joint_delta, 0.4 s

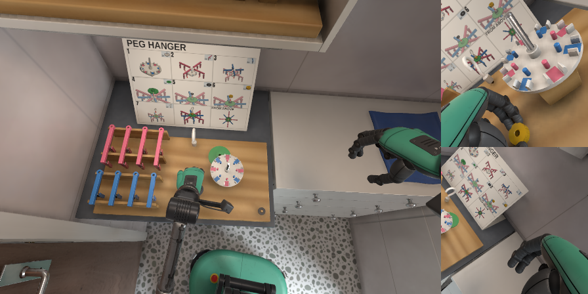R joints 158 35 -133 111 -60 47 -151, 452 -69 348, -1 -1 -100, 87 50 -2, 40, tips 15 19 124, 23 74 125, 7 74 125, -10 41 66, -22 39 60. L joints -5 13 7 130 10 -87 10, 411 281 38, -1 0 -100, -99 -14 1, 22, tips 15 -29 124, 24 -67 125, 6 -66 125, -10 -40 63, -21 -39 56. Torso joints 322. Base. Camera 256 215 747, 40 2 -92, 18 -98 6

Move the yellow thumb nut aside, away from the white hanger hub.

R500500500500500500500499t500500500i500499500m500500500r500500500l500500500 L504501500502501494500485t501482495i499510497m500508497r500500496l500500497
